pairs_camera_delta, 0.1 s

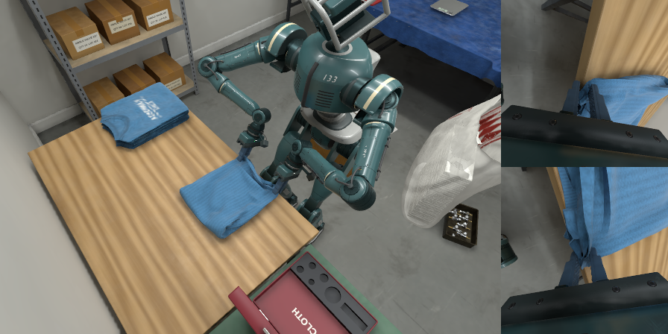R -35 -39 1360, -39 79 48, -66 13 -74, 18. L 108 94 1261, -39 79 48, -64 14 -76, 17. Base. Camera 1871, 0 -60 -80

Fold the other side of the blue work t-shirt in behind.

R: position x=+1 y=+0 z=+1 rotation rx=+0.5 ry=+0.0 rz=+0.0 grip=-5 | L: position x=+2 y=+0 z=+1 rotation rx=-0.2 ry=+0.3 rz=-0.4 grip=-4 | base forward=+0 left=+0 turn_left=+0.0
